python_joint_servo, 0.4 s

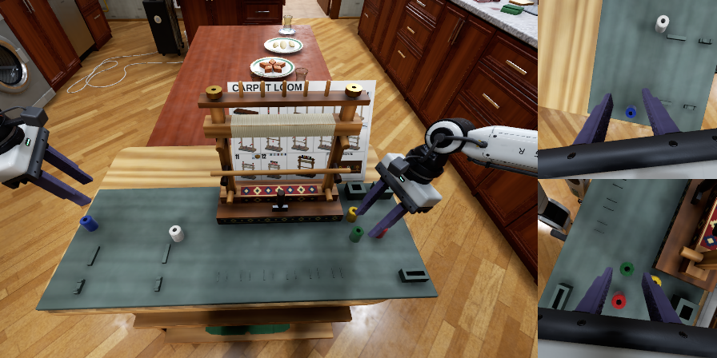R joints 84 51 -106 87 -74 63 103, 472 -241 87, -8 30 -95, 96 28 0, 52. L joints 89 70 -98 84 -80 70 -59, 507 422 169, 15 -19 -97, -94 -34 -8, 52. Torso joints 407. Base. Head 0 49. Camera 148 0 613, 66 0 -75, 0 -100 0
right.servo_j([1.458, 0.890, -1.849, 1.513, -1.297, 1.108, 1.791])
right.gripper.move(0.052)
left.servo_j([1.558, 1.215, -1.716, 1.464, -1.399, 1.223, -1.027])
left.gripper.move(0.052)
torso.move(0.407)
base.move(0.000, 0.000, 0.000)
head.move(-0.001, 0.851)

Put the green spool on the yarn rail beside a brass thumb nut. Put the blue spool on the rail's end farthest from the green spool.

left.servo_j([1.413, 1.283, -1.764, 1.374, -1.328, 1.006, -0.846])
